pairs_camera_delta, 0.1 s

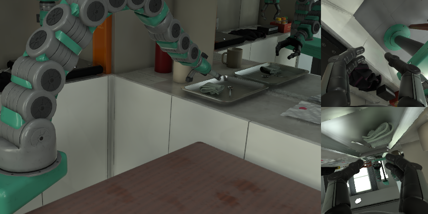R 212 -135 1647, 52 27 81, -68 -45 59, 50, tips 0 -34 145, 12 33 147, -12 33 147. L -423 -219 1522, -4 94 33, 0 33 -94, 45, tips 0 32 145, 12 -30 147, -12 -30 146. Camera 1387, 5 -94 -33

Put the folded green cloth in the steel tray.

R: position x=+1 y=+9 z=+8 rotation rx=-3.9 ry=-5.2 rz=-10.6 grip=+1 index index_x=+0 index_y=+0 index_z=+0 middle middle_x=+0 middle_y=+0 middle_z=+0 | L: position x=+0 y=+0 z=+0 grip=+1 thumb thumb_x=+0 thumb_y=+1 thumb_z=+0 index index_x=+0 index_y=-1 index_z=+0 middle middle_x=+0 middle_y=+0 middle_z=+0
